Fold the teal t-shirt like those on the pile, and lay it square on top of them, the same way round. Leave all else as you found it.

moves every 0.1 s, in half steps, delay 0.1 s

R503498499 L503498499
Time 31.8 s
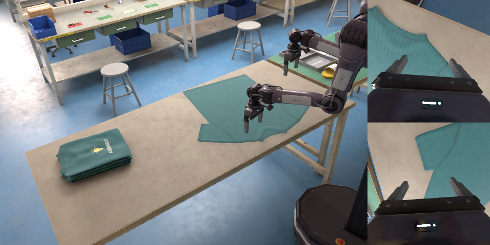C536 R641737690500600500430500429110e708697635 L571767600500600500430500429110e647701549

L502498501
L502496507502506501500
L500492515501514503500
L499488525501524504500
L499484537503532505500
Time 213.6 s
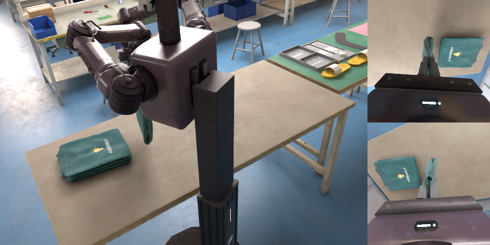C536 R417692629495600498593505536007e493601627 L436692579496600498407495465006e403599519

B519517507
B515514506
B512511505
B509507503
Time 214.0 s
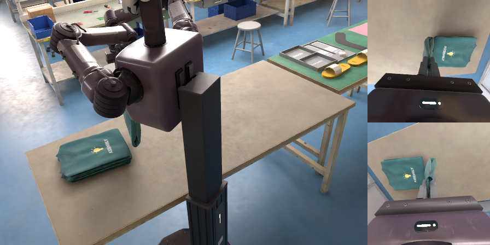C536 R403692625495600498592505538007e479601625 L423692576496600498407495463006e392599516

B506504502
hold
hold
hold
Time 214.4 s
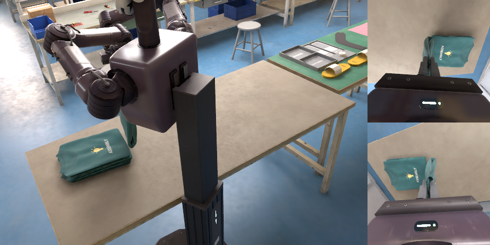C536 R399692624495600498592505538007e474601625 L419692575496600498408495462006e388599515

hold
hold
hold
hold
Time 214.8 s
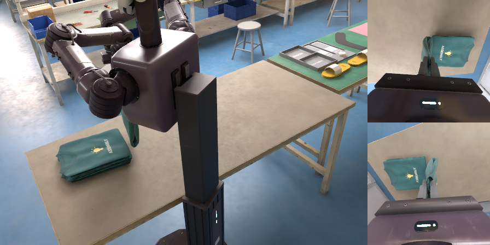C536 R399692624495600498592506538007e474601625 L420692575495600498408495462006e388599514

hold
hold
hold
L501498496
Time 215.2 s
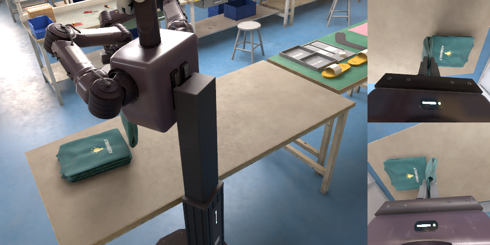C536 R399692624495600498592505538007e474601625 L419692575496600498408495462006e388599514

hold
R499498496
hold
hold
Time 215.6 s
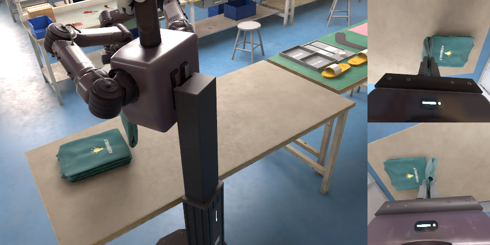C536 R399692624495600498592505538007e474601625 L419692575495600498408495462006e388599514

hold
hold
hold
hold
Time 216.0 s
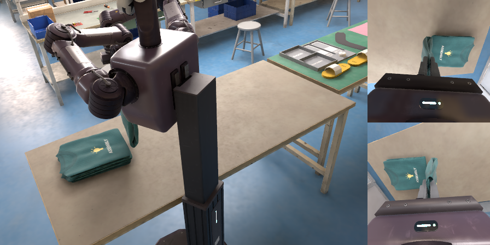C536 R399692624495600498592505538007e474601625 L419692575495600498408495462006e388599514

hold
hold
R488504492500498500500 L499506497500498500500
R477512487500496500500 L495514496500496500500
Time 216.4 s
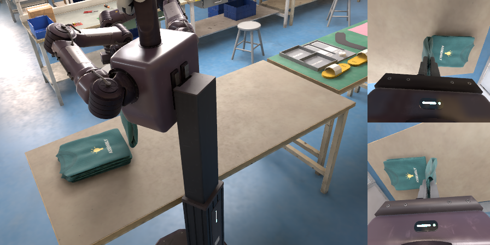C536 R398692624495600498592505538007e474601625 L419692575495600498408495462006e388599514

R469518484 L491520495500496500500
R467520484 L490522493
R471522485 L490524491
R478524485 L490524491
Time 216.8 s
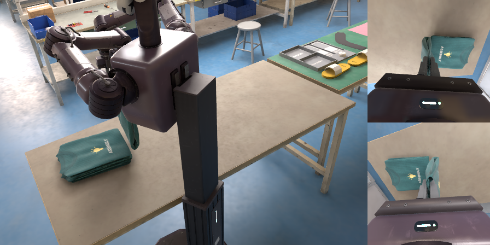C536 R391698621495600498592505540007e465603623 L417698575495600498409495460006e386602515

R481522486 L490522491
R485520489 L488520490
R486516491 L488518490
R485516489 L485516489
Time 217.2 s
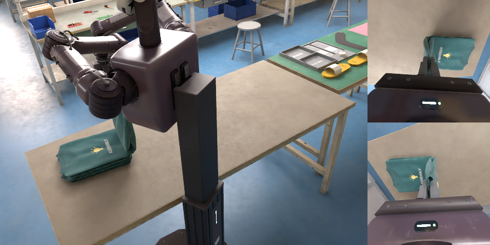C536 R387702620495600498592505540007e462605622 L414702574495600498408495460006e385604514

R481512488 L481514488
R481512486 L475512486
R479512485 L470512482501500498500
R477514487503500499500 L466514481e477502478
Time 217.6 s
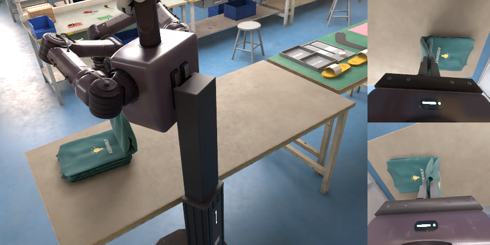C536 R383705618495600498592505540007e457607620 L409705572496600498408495460006e382606513

R473516485 L462516480503500497500e476502476
R472516483 L458516479503500497500
R470518482501498498500 L457520476501500496500
R468520482 L459522477501500496500
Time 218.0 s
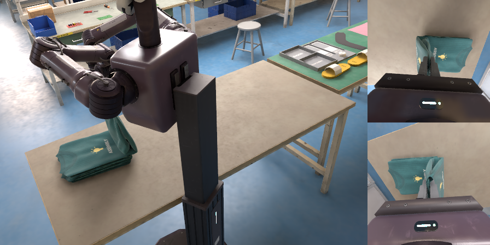C536 R377710615496600499592504540007e450610617 L401709568498600499408498460006e377607507

R468520482 L460520479503498497500
R469520484502500501500 L460520479503498497500
R472520483503500499500 L462522480501500496500
R476520484 L466520481501500496500
